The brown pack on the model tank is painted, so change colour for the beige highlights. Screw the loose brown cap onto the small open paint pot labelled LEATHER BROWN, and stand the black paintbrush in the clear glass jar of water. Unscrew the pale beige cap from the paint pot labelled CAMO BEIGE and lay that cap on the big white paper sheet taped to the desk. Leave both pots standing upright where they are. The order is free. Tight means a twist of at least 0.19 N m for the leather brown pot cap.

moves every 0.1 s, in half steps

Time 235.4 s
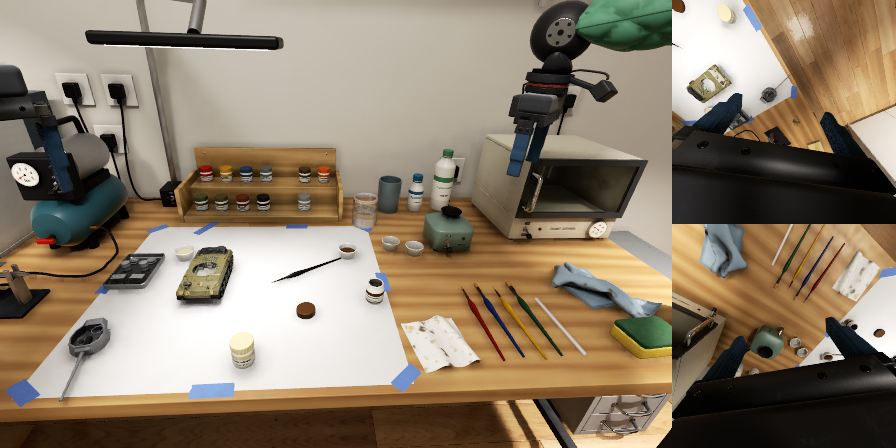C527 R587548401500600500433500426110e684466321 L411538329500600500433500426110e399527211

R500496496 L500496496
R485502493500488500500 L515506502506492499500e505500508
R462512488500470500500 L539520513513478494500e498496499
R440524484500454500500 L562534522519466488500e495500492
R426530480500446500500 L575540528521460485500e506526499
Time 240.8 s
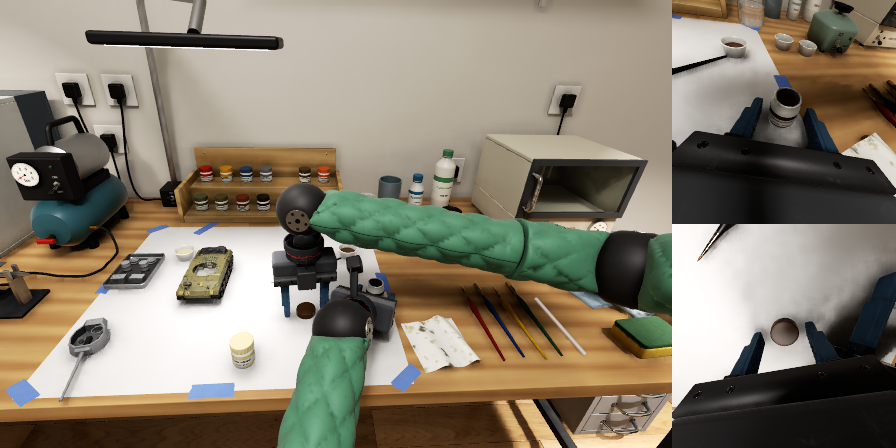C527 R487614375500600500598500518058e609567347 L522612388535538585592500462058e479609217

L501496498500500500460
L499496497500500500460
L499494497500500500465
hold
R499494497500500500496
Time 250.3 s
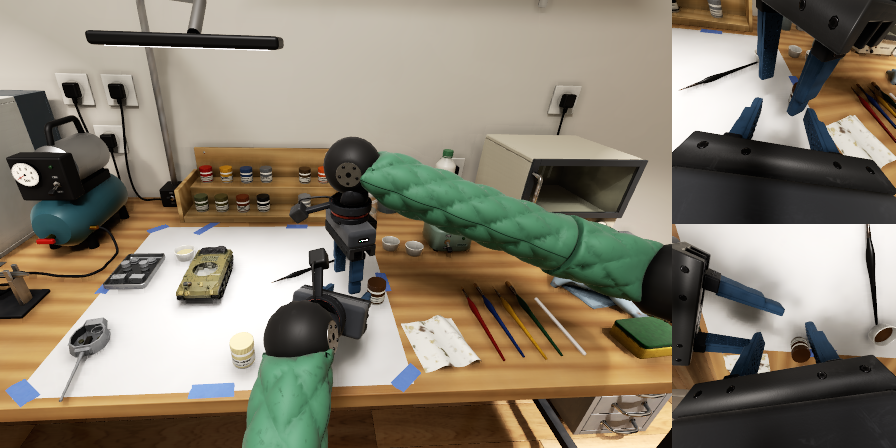C527 R504595374500600500465500594058e621571343 L505598369531539587594500466058e482619202

R420496443500494500500e431500516 L419494430500490500500e525532449
R420494443500494500500e425504510 L415494428500490500500e519528451
R420496443500494500500 L419494430500490500500e520524456
R420496443500494500500 L416494431500488500500e527524460
R420496443500494500500 L417492432500488500500e514518462
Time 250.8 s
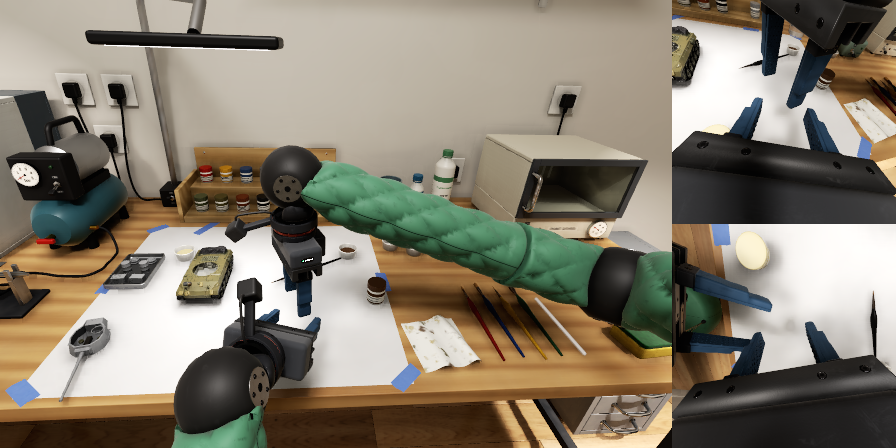C527 R482595359501600500459500591058e602573345 L483597350523539589597500475058e488628188

R422496444499494502500 L417494432500490500500e499514460
R429498448499494502500 L417496432500490500500e518514467
R435498453502494501500 L419504438500488500500e522514472
R455500467 L448532470500490500500
R470502476 L475556503500492500500
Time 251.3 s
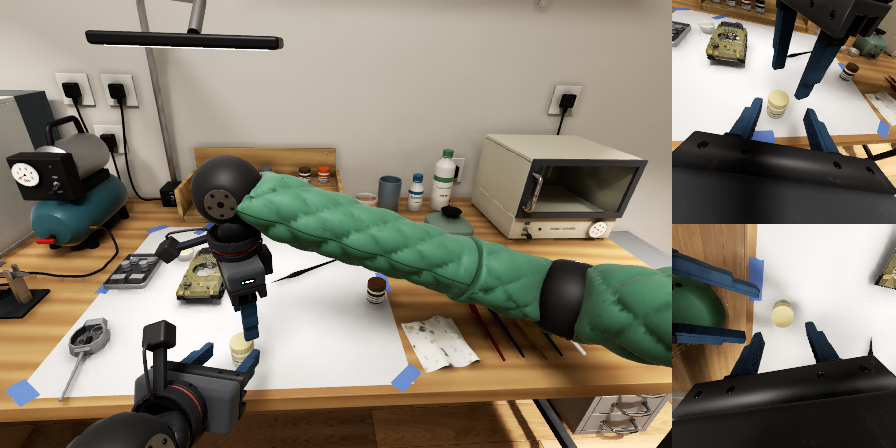C527 R465595347500600501455500589058e585577342 L463599336515539591599500484058e492632178

R486502489 L494554517
L502534515
L503516507
hold
hold
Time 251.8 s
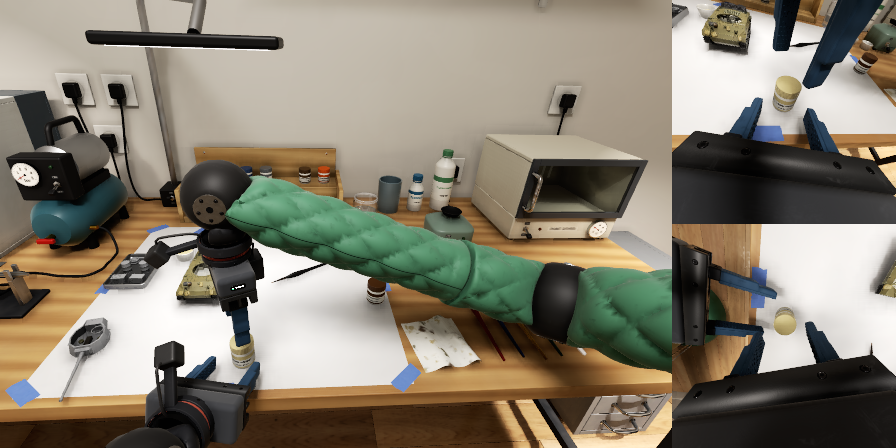C527 R463596346500600500455500589058e583578342 L462608339513539591599500486058e494632177

L499498497
R499496497
hold
hold
hold
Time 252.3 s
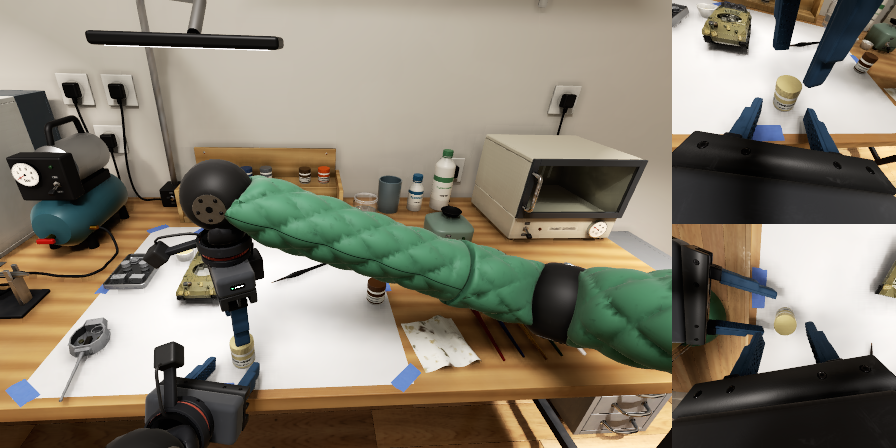C527 R463596346500600500455500589058e583578342 L462609339513539591599500486058e494632177

R503520499 L504504519502498501500
R503542499 L509512543e479488529
R504548500 L510516549e470486533
R502536501 L504512535
R501518498 L504504517
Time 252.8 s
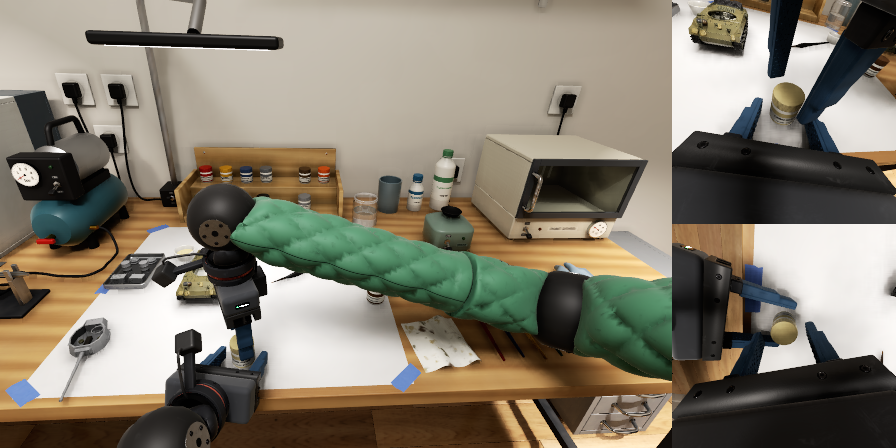C527 R463605347500600500455500589058e585581340 L463612348512539591599500487058e492630183

L502498504
R500496496500500500500
R499496497500500500460 L499496497500500500460
R501496498500500500460 L499496497500500500460
R501496498500500500460 L499496497500500500460
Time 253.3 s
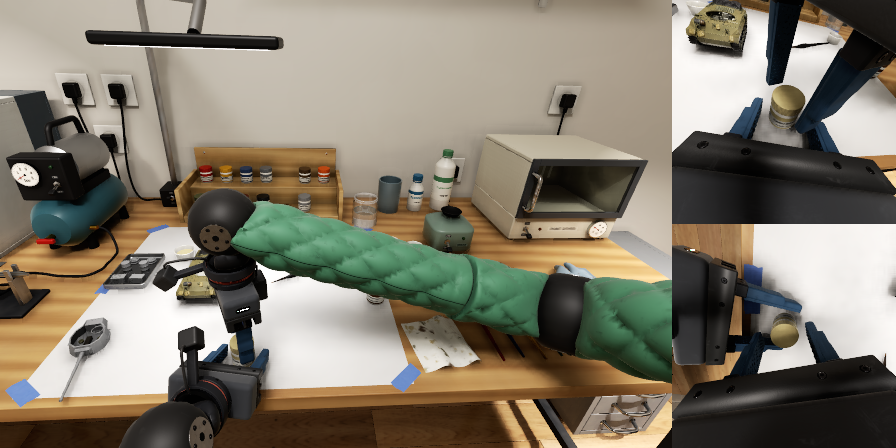C527 R463606346500600500455500589052e585581340 L464612349512539591599500487050e492630183

R503498499500500500460 L498498496500500500460
R499496497500500500490 L501496498500500500490
R499496497500500500490 L501496498500500500490
R499496497500498500490 L501496498501500498490
hold
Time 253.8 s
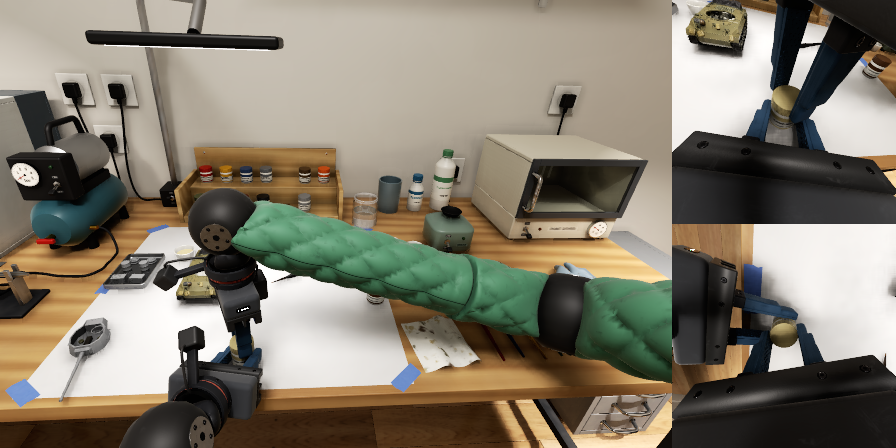C527 R463606347500600500455500589035e585581340 L464612349512539591599500487034e492630183

R499498497500500500500
hold
hold
hold
hold
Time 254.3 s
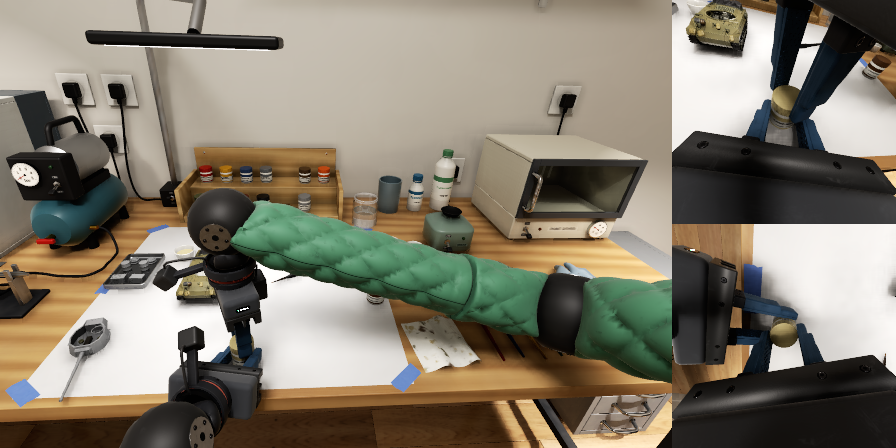C527 R463606346501600500455500589035e585581340 L464612349512539591599500487034e492630183

R499496497499480502500
R499496497499458502500
R502496497500434500500e503472518
R502496497500416500500
R499496497500400500500 L501496498500506500500
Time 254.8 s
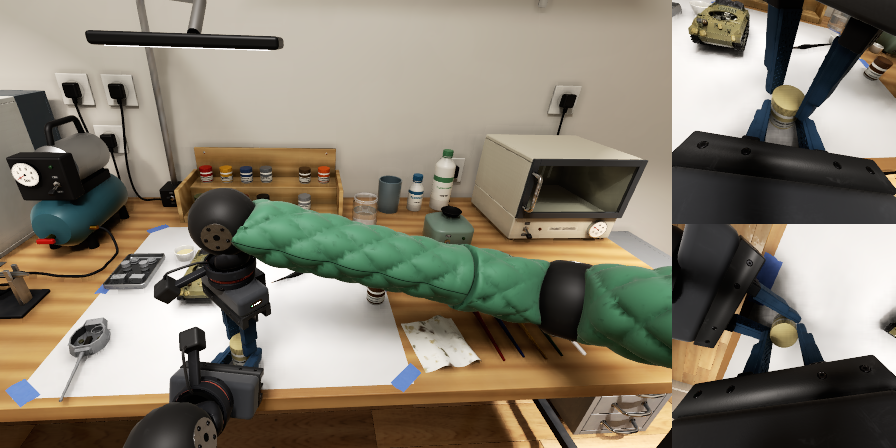C527 R463606347500600500423500564035e586576343 L464612349511539592599500489034e493630183

R499496497500392500500
R499496497500388500500e502460523
R501496498499390502500
R501496498499388502500
R500496496500390500500
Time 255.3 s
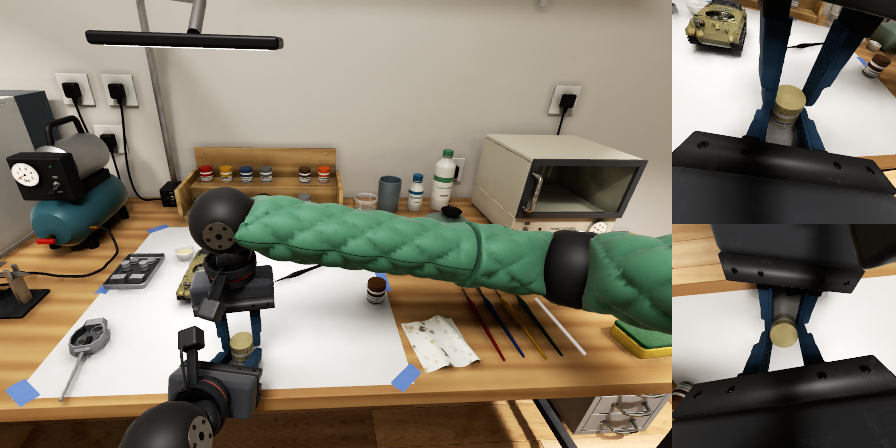C527 R463605347500600500404500471035e588567349 L464612349512539591599500487034e491630183

R499496497500390500500
R499496497500390500500e499468516
R499496497499392502500
R500496496499390502500
R499496497500390500500
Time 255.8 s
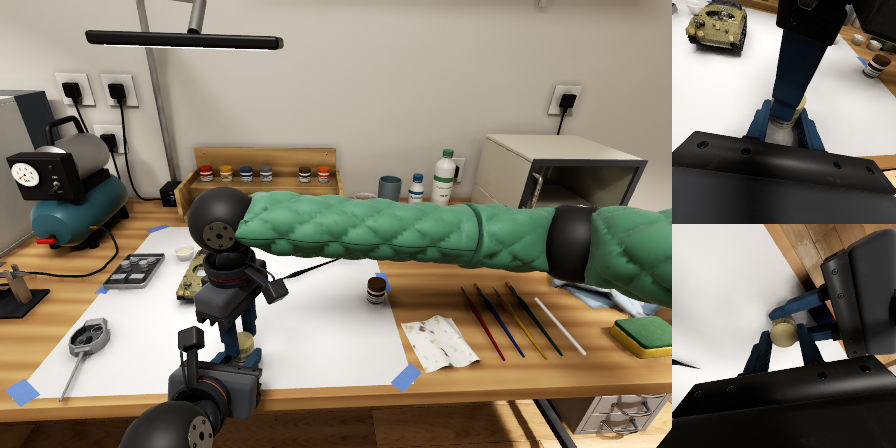C527 R463605347500600500472500404035e589558353 L464612349512539591599500487034e492630183

R499496497500390500500
R499496497499392502500
R500496496499390502500e498474511
R500496496499390502500
R499496497499390502500
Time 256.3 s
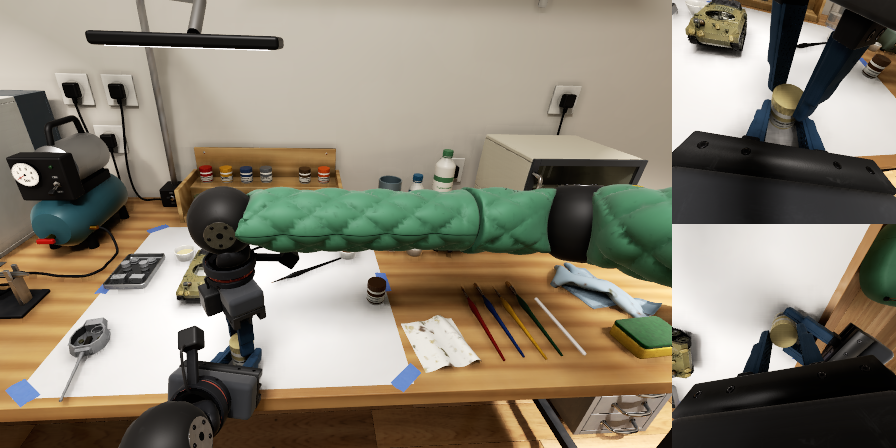C527 R463605346501600500565499424035e589551355 L464612349512539591599500487034e492630183

R499496497499388502500 L501496498
R499496497499390502500
R499496497499390502500
R499496497500392500500e493478507
R499496497500390500500
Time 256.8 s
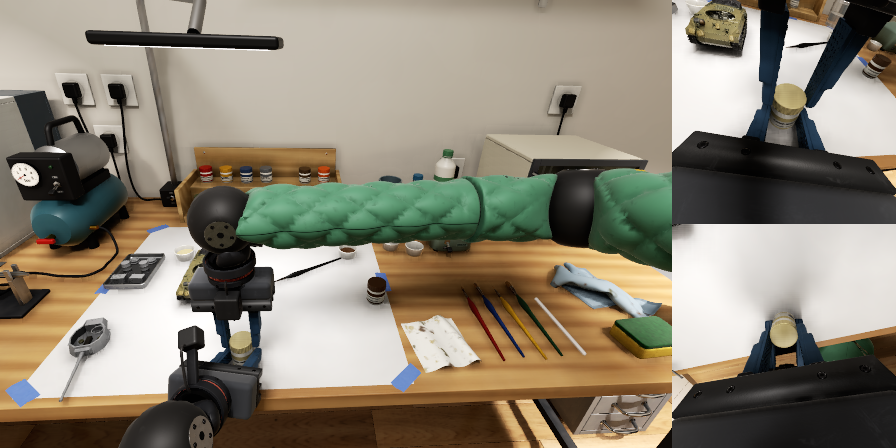C527 R463605347501600500599499514035e588546357 L464612349512539591599500487034e492630183

R499496497499392502500
R500496496499410502500
R501496498499432502500
R501488498500462500500
R501478498
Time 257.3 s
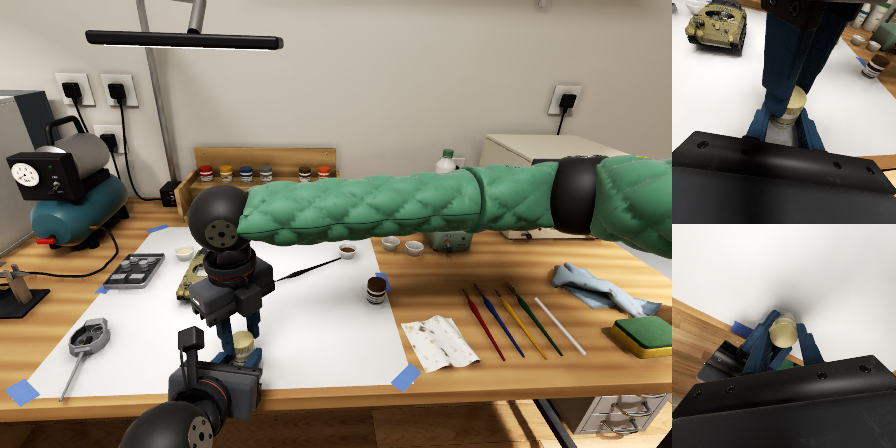C527 R463604347500600500566500575035e588542359 L464612349512539591599500487034e492630183

R499468497
R499466497
R501476498500500500500
hold
hold
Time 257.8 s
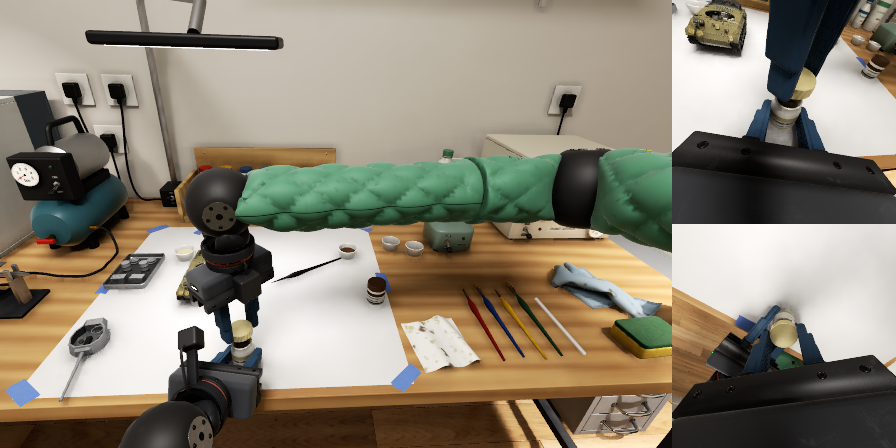C527 R463599347500600500566500575035e589540359 L464612349512539591599500487034e492630183

hold
R508486514500508500500 L499496497500500500524
R517480537500518500500
R527486562500538500500e524490503
R533506572500556500500 L501496494
